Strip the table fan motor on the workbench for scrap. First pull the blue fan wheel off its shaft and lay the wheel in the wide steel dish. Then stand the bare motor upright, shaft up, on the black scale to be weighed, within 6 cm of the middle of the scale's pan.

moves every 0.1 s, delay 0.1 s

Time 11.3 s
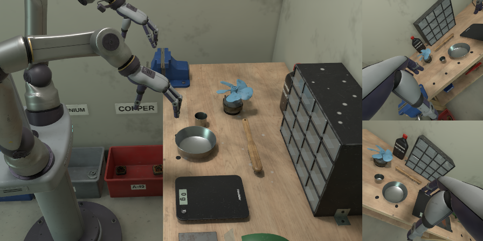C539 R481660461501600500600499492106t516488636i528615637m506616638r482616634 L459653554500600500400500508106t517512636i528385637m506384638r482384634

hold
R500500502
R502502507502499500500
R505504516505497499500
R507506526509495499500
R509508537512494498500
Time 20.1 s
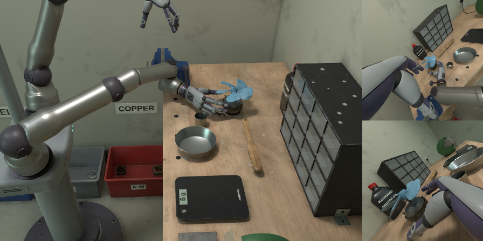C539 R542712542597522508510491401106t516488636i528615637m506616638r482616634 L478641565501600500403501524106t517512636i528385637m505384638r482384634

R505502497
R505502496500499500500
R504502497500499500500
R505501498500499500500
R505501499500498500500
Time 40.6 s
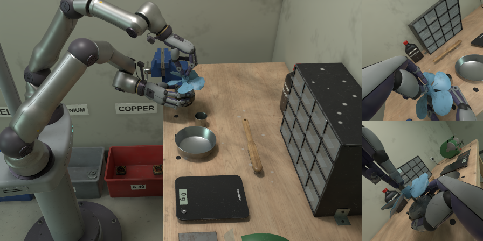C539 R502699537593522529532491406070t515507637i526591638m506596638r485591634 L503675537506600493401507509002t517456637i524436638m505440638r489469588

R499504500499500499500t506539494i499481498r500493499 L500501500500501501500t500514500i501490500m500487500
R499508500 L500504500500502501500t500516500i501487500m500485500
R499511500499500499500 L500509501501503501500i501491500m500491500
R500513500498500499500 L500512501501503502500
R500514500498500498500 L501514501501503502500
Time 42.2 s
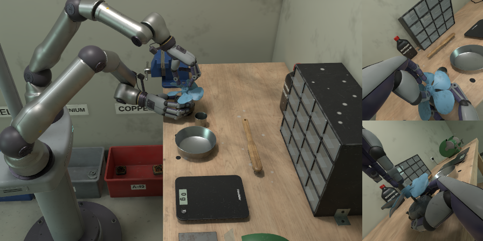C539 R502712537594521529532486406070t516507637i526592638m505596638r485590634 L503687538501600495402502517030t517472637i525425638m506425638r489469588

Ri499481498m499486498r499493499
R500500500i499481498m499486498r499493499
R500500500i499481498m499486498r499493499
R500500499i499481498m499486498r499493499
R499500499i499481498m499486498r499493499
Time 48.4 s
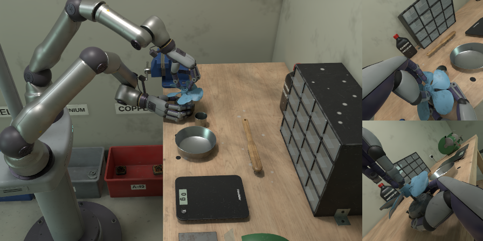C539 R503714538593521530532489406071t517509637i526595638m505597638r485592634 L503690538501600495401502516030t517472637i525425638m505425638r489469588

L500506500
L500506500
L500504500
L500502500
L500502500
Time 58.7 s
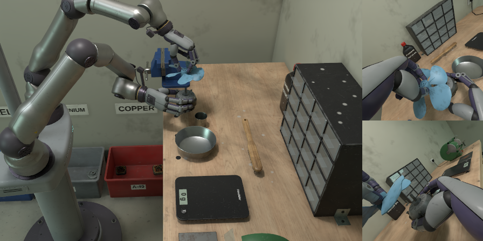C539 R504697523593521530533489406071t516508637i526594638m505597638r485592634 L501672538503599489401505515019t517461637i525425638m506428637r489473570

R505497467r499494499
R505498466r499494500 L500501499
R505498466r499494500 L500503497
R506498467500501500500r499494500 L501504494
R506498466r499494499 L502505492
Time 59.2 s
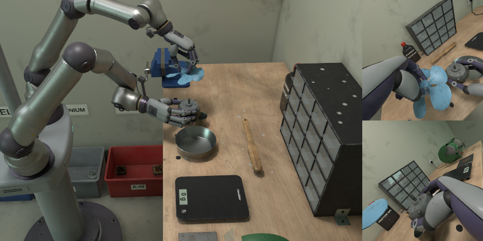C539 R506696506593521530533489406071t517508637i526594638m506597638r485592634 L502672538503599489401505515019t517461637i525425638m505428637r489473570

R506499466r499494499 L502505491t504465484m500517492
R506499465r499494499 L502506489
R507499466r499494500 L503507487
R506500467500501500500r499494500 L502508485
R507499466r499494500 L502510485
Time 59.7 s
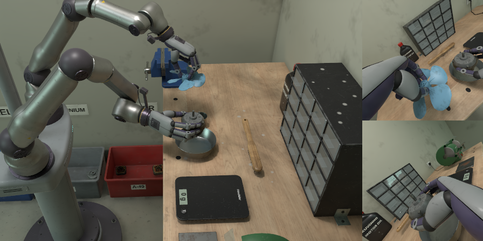C539 R510696486593521530533489406071t517508637i526594638m505597638r485592634 L503676532503599489401505515019t517462637i525425638m506428637r489473570

R507499466t505541492r499494499 L503512484
R507498467i499478498r499494499 L504513482
R507499467500501500500i499479498r499494499 L503512481
R507499467i499479498r499495500 L503511480
R507499468i499479497r499495500 L504510479
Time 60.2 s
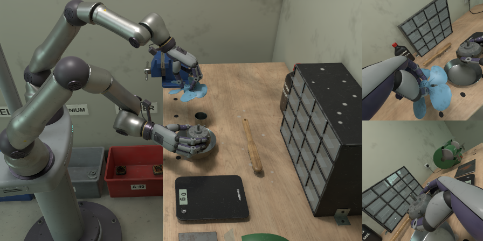C539 R514696468593521529532489406071t517508637i526594638m505597638r485592634 L504682523503599489401504515019t517462637i525425637m505428637r489473570

R507499469500501500500i499479497r499494500 L504510479t503465484
R507499470i499479498r499494499 L504510479
R506499471i499479498r499494499 L504510479
R505500472499501500500i499479498r499494499 L505511479
R505501473i499479498r499494500 L504512478
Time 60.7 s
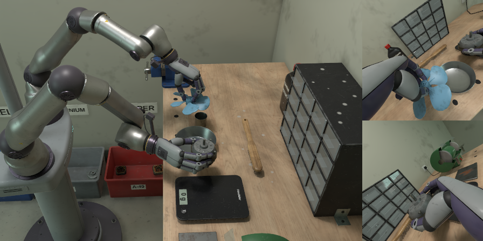C539 R518697451594521528531490406071t517508637i526594638m505597638r485592634 L506688511503599489401505515019t517462637i525425637m505428637r489473570

R506502475500501500500i499478498r499494500 L504511479
R506504476i499479498r499494500 L504510480
R506505477i499479498r499494499 L504509480
R505504479i499478498r499494499 L503508481
R505502480500501500500i499478498r499494499 L503508481
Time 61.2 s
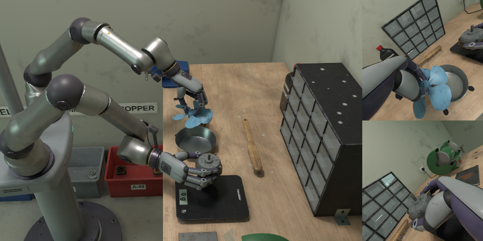C539 R521699437594521527530489405071t517508637i526594638m506597638r485592634 L508694500503599489401504515019t517462637i525425637m505428637r489473570

R504501482i499479498r499494500 L503507483
R504501484i499479498r499494500 L503507484
R503501486t505541492i499479498r499494500 L503506485
R502501488i499478498r499494499 L502506486
R502501490i499479498r499494499 L502506488
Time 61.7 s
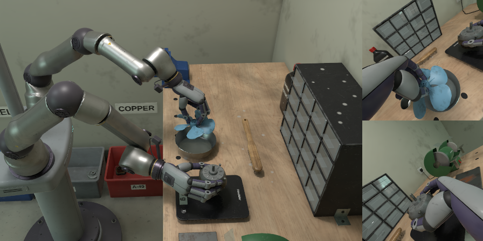C539 R523701428594521527530489405071t517508637i526594638m505597638r485592634 L510697491503599489401504515019t517462637i525425637m506428637r489473570

R501500494i499479498r499494499 L502505490
R500499497i499479498r499494500 L502505492
Ri499479498r499494500 L501505494
Ri499479498r499494500 L501505496
Ri499479498r499494499 L501504498t502465484
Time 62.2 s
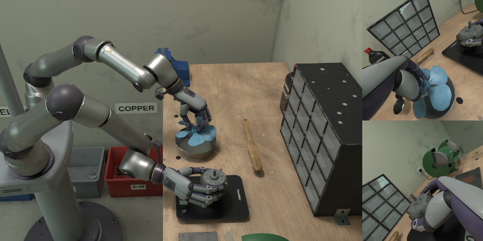C539 R524702424594521527529489405071t517508637i526594638m506597638r485592634 L511701485503599489401504515019t517462637i525425637m505428637r489473570

Ri499479498r499494499 L501504499
Ri499479498r499494499
Ri499479498r499494500
Ri499479498r499494500
Ri499479498r499494500
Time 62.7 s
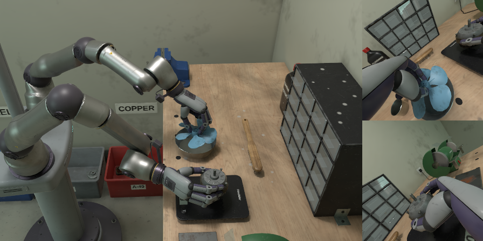C539 R524702424594521527529489405071t517508637i526594638m505597638r485592634 L511702484503599489401505515019t516462637i525426637m506428637r489473570

Ri499479498r499494499
Ri499479498r499494499 L499501500
Ri499479498r499494499 L499504500
Ri499479498r499494500 L500506501
Ri499479498r499494500 L500505501
Ri499479498r499494500 L500505500
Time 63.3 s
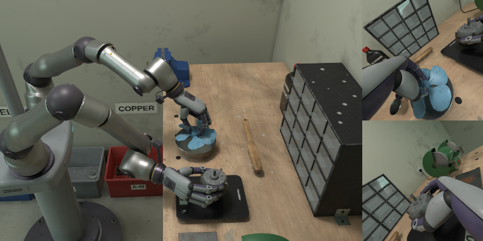C539 R524702424594521527529489405071t517508637i526594638m505597638r485592634 L511704484503599489401504515019t516462637i525426637m506428637r489473570

Ri499479498r499494499 L500505500
Rt504541492i499479498r499494499 L500506500
Ri499479498r499494499 L500506500
Ri499479498r499494500 L500506500
Ri499479498r499494500 L500505501
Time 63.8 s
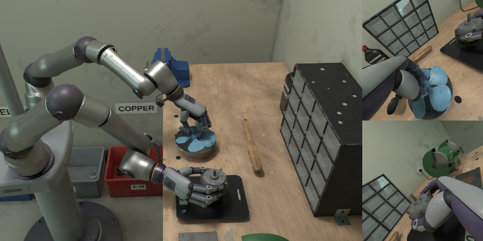C539 R524702424594521527529489405071t516508637i526594638m505597638r485592634 L511707484503599489401505515019t516462637i525426637m506428637r489473570

Ri499479498r499494500 L500499500
Rt506541492i499479498r499494499 L500499500
Ri499479498r499494499
Ri499479498r499494499
Ri499479498r499494500
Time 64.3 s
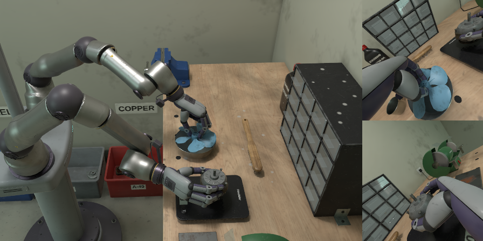C539 R524702424594521527529489405071t516508637i526594638m505597638r485592634 L511707485503599489401504515019t516461637i525425637m506427637r489473570

Ri499479498r499494500
Ri499479498r499494500 L500500500499500500500
Ri499479498r499494499 L501498500497500500500
Ri499479498r499494499 L501497500495499500500
Ri499479498r499494499 L501497500493500501500
Ri499479498r499494500 L501498500492500501500
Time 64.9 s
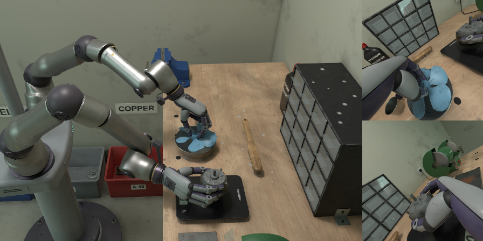C539 R524702424594521527529489405071t516508637i526594638m506597638r485592634 L511706484502599484401505514019t516462637i525426637m506427637r489473570

Ri499479498r499494500 L501500500491500502500
Ri499479498r499494500 L500502500491500502500
Ri499479498r499494499 L501503500491500501500
Ri499479498r499494499 L501503499491500501500
Ri499479498r499494499 L501503499491500502500
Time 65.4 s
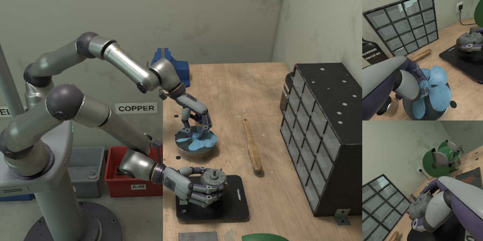C539 R524702424594521527529489405071t516508637i526594638m506597638r485592634 L511707483499595468401504514019t516462637i525426637m505427637r489473570

Ri499479498r499494500 L501504500491500502500
Ri499479498r499494500 L501504501492500501500
Ri499479498r499494500 L501503500493500501500
Ri499479498r499494499 L500502501493500501500
Ri499479498r499494499 L500502501494500501500
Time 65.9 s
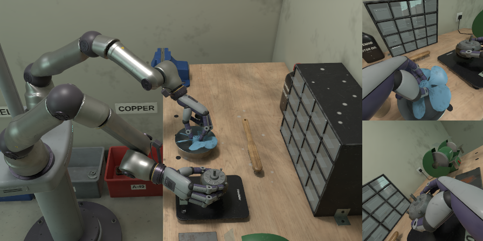C539 R524702424594521527529489405071t516508637i526594638m505597638r485592634 L512709483496589454401503514019t516462637i525426637m505427637r489473570

Ri499479498r499494499
Ri499479498r499494500 L500501499
Ri499479498r499494500 L500502500
Ri499479498r498494500 L500502500
Rt506541492i499479498r498494499 L500501500
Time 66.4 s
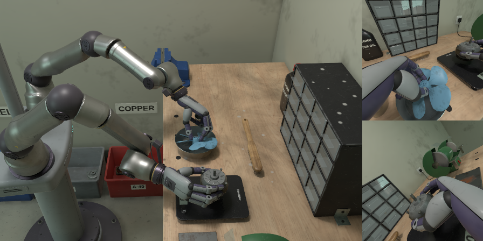C539 R524702424594521527529489405071t516508637i526594638m506597638r485592634 L512710483496587451401503513019t516462637i525426637m506427637r489473570

Ri499479498r498494499 L500501500
Ri500479498r498494499 L499502500
Ri500479498r498495500 L499502500
Ri500479498r498495500 L500502500
Ri500479498r498495500 L500502500
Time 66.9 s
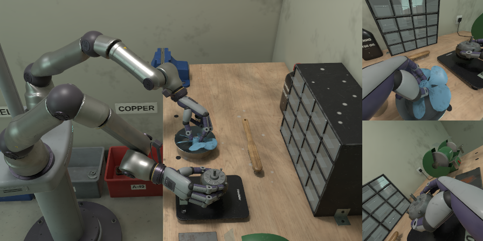C539 R524702424594521527529489405071t517508637i526594638m506597638r485592634 L512710483496587450401503513019t516461637i525426637m505427637r489473570

Ri500479498r498494500 L500503500
Ri500479498r498494499 L500500500
Ri500479498r498494499
Ri500479498r498495499
Ri500479498r498495500
Ri500479498r498495500
Ri500479498r498495500
Ri500479498r498494500 Lt502472488i499516495m500515493
Ri500479498r498494500 Lt501489497i500506499m500506498
Ri500479498r498495499 Lt500501500i500499500m500499500
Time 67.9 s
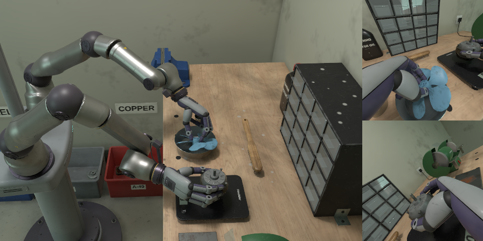C539 R524702424594521527529489405071t517508637i526594638m505597638r485592634 L512710483496587451401503513019t516462637i525425637m505427637r489473570

Ri500479498r498495499 Lt500501500m500499500
Ri500479498r498495499 Lt500501500i500498500m500498500
Ri500479498r498495500 Lt500502500i500498500m500498500
Ri500479498r498495500 Lt500505500i500495500m500495500r500500502
Ri500479498r498495500 Lt500511499i501494500m500494500r500499510
Ri500479498r498495500 Lt500511499i501494500m500493500r500498513
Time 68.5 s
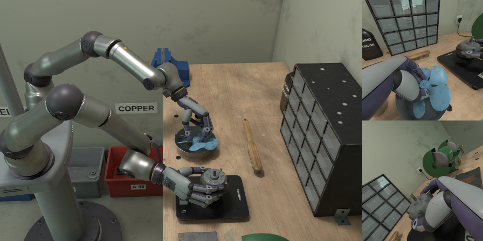C539 R524702424594521527529489405071t517508637i526594638m505597638r485592634 L512710483496587451401503513028t517467637i525421638m506423637r489473571

Ri500479498r498494500 Lt500506500i500495500m500494501r500498513
Ri500479498r498494500 Lt500501500i500499500m500498501r500497510
Ri500479498r498495499 Li500504501m500503501
Ri500479498r498495499 Li500504500r500499503
Ri500479498r498495499 Li500504500m500505500
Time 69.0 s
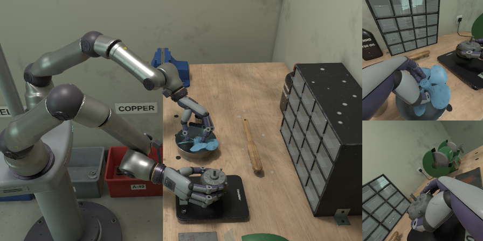C539 R524702424594521527529489405071t517508637i526594638m505597638r485592634 L512710483496587451401503513038t517474636i525418638m505420638r489469588

Ri500479498r498495500 Lt500497499m500502499
Ri500479498r498495500 Lt501489498i499506499m500505498r500501496
Ri500479498r498495500 Lt501487498i499507499m500506498r500502495
Rt505541492i500479498r498495500 Lt501488497i499507498r500502495
Ri500479498r498495500 Lt500493498i500505499m500503499r500501495
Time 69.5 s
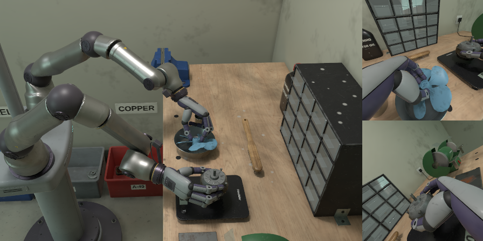C539 R524702424594521527529489405071t517508637i526594638m505597638r485592634 L512710483496587451401503513023t518464635i525424637m506427636r489471584

Ri500479498r498495500 Lt500493499i500506499m500505499r500501495
Ri500479498r498494499 Lt500498500i500504500m500503500r500501495
Ri500479498r498494499 Lt500500501i500503500m500501500r500501495
Ri500479498r498494499 L499499500t500502500i500501500r500501495
Ri500479498r498495500 L499498501t499503500m500499500r500500496
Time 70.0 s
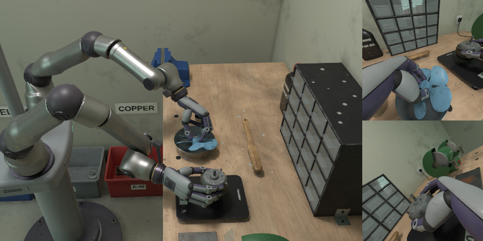C539 R524702424594521527529489405071t517508637i526594638m505597638r485592634 L512710483496587451401503513022t517464635i525425637m506427637r489472578

Ri500479498r498495500 L500497501i500499500r500499498
Ri500479498r498495500 L500496502t500500501i500501500m500500501r500499501
Ri500479499r498495500 L500495502t500503501m500499501r500499504
Ri500479499r498494500 L501494503t500506501i500499500m500497501r500499513
Ri500479498r498494500 L501492504r500498512
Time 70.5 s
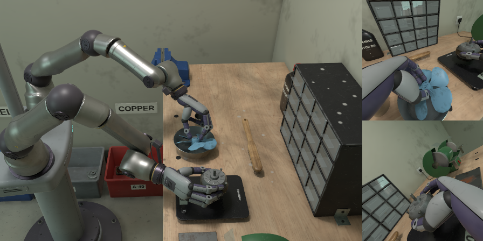C539 R524702424594521527529489405071t517508637i526594638m506597638r485592634 L512709483496587451401503513025t517467636i525425637m506427638r489472576

Ri500478498r498494499 L500490505m500498500r500498509
Ri500478498r498495499 L501488505
Ri500479498r498495499 L501487506
Ri500479498r498495500 L501486506
Ri500479498r498495500 L501491504
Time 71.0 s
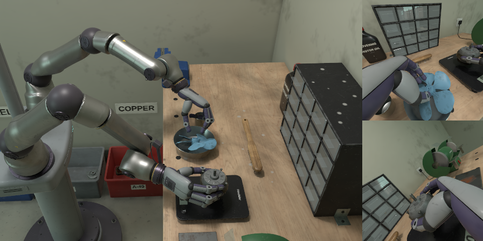C539 R524702424594521527529489405071t517508637i526594638m505597638r485592633 L512703486496587451401503513033t517473637i525424637m506424638r489470588

Ri500479498r498495500
Ri500479498r498495500 L500500500
Ri500479498r498495500
Ri500479498r498495500 L500499500t500503500i500498500m500497500
R500500500i500479498r498494499 L499494503t500508500i501492500m500492500
R500501500i500479498r498495499 L498489506502500500500t500514500i501487500m500487500
R499502500i500479498r498495499 L498483509504500499500t500517500i502483500m500484500
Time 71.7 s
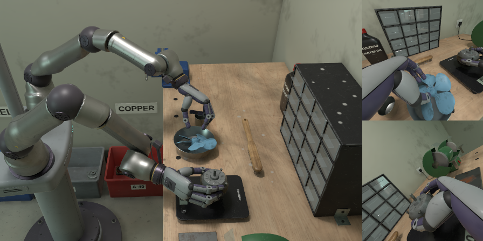C539 R524702424594521527529489405071t517508637i526594638m505597638r485592634 L513700487496587451401503513038t517476637i525421638m505421638r489470588

R499502500i500479498r498495500 L497477511505501499500t500518500i502483500m500483500
R500501500i500479498r498495500 L495474515507501499500t500518500i502483500m500482500
R500501500i500479498r498495500 L494474517509501498500t500517500i502483500m500482500
R499502500i500479498r498495500 L492474520510501498500t500516499m500484500
R499502500i500479498r498495500 L490475523510501498500
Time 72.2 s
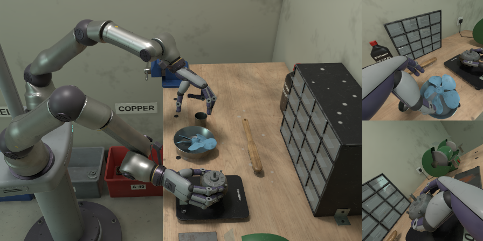C539 R524704424594521527529489405071t517508637i526594638m506597638r485592634 L511687496498593462401504515097t516505637i528392638m505391638r489470588

R500501500i500479498r498495500 L487475525510501498500i500497500
R500501500i500479498r498494500 L485476527511501498500i500496500
R500502500i500479498r498495499 L482478528511501498500
R500502500i500479498r498495499 L480480528511501498500
R500501500i500479498r498495499 L479482528511501498500
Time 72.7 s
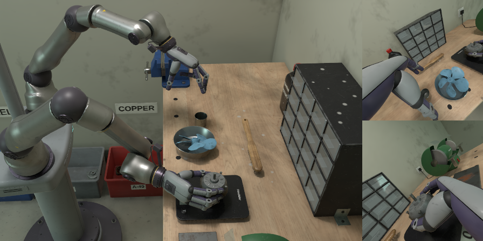C539 R524706424594521527529489405071t517508637i526594638m506597638r485592634 L503674512502598481402505518106t516512636i528385637m506384638r489470588

R499501499i500479498r498495500 L480485526510501499500
R499501500i500479498r498495500 L481488524508501499500
R499501500i500479498r498495500 L482491522506501499500
R500501500i500479498r498495500 L485494518505500500500
R500502500i500479498r498495500 L488496514504500500500
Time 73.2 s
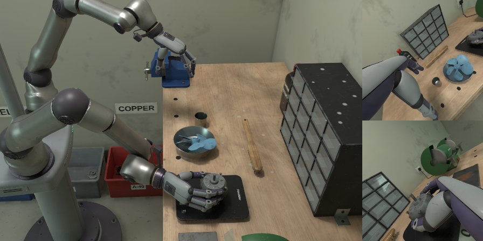C539 R524707424594521527529489405071t517508637i526594638m506597638r485592634 L493667526505600496402506520106t516512636i528385637m506384638r489470588

Ri500479498r498495500 L494498508
R499499500i500479498r498495500
Ri500479498r498495500
Ri500479498r498495500 L499500500
Ri500479498r498495499
R500499500i500479498r498495499
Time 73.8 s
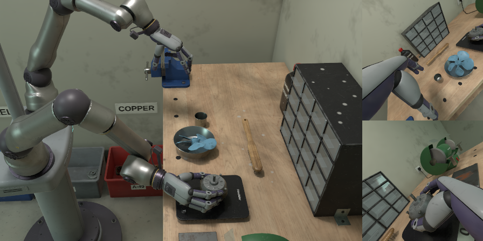C539 R524708424594521527529489405071t517508637i526594638m506597638r485592634 L491666529505600499402505520106t516513636i528385637m505384638r489470588

R500500500i500479498r498495499
R499501500i500479498r498495500
R499501500i500479498r498495500
Ri500479498r498495500
R500500500i500479498r498495500
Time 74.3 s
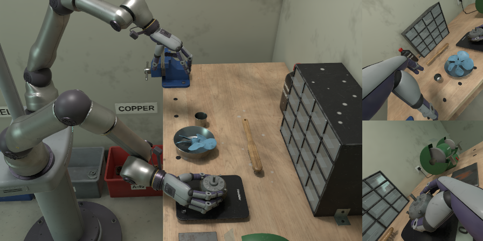C539 R524709424594521527529489405071t517508637i526594638m506597638r485592634 L491666529505600499402505520106t516513636i528385637m506384638r489470588

Ri500479498r498495500
R500500500i500479498m499486498r498495500
Ri500479498m499486498r498495500
R500500500i500479498m499486498r498495500
Ri500479498m499486498r498495499
